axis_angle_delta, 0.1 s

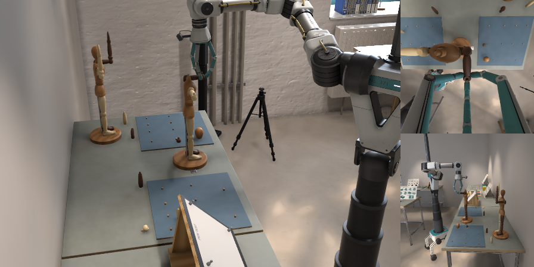R 14 -744 362, -1 4 -100, -94 -33 0, 17, tips 0 -15 199, 13 7 200, -13 7 199. Base. Camera 1435 365 1050, -69 -55 -47, -62 79 0

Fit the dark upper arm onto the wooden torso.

position: 0.0 0.0 -0.4; rotation: -0.89 -0.45 0.03 0.3; gripper: 0.2; thumb: 0.0 0.8 -0.2; index: -0.9 -0.8 -0.3; middle: 0.6 -0.5 -0.2
base: 0.0 0.0 0.0
